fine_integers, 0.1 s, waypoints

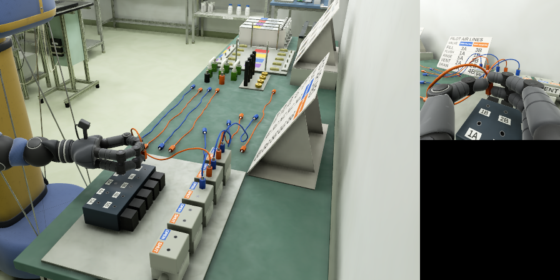R 805 -470 117, 95 30 1, 30 -95 2, 0, tips 0 -14 160, 15 4 162, -15 13 161. Camera 1176 -1233 622, -22 84 -49, 97 26 2
80492,-47029,11740,-20511,-3371,-20789,26,0,-1449,15951,1517,377,16162,-1517,1278,16123

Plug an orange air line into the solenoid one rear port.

80134,-47194,10277,-20593,-3352,-20696,0,0,405,14731,1517,-1110,15100,-1517,-436,15121
